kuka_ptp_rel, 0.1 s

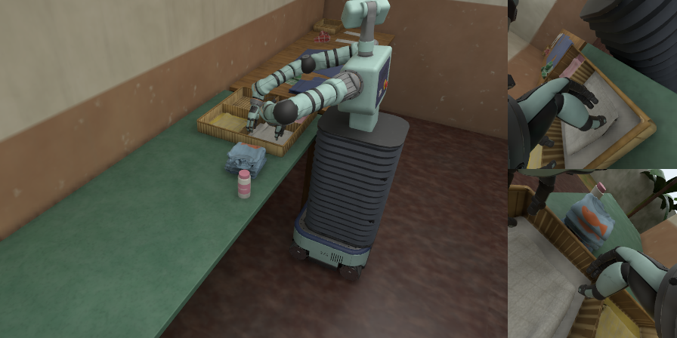R joints 86 -2 -81 45 117 -51 -23, 468 217 77, 0 0 -100, 0 100 0, 25, tips 13 20 104, 18 58 105, 3 58 105. L joints 53 84 -75 125 115 -43 -43, 325 220 77, 0 0 -100, 2 100 0, 25, tips 13 -20 104, 17 -58 105, 4 -58 105. Torso joints 256. Base. Camera -255 1633 1016, 36 -71 -60, -89 -46 2

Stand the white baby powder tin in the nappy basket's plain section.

R: PTP_REL {A1 0.28, A2 0.43, A3 -0.18, A4 0.77, A5 0.01, A6 0.08, A7 0.52}
L: PTP_REL {A1 0.25, A2 0.21, A3 0.18, A4 0.04, A5 0.55, A6 -0.34, A7 -0.02}
L: GRIP(24.7)
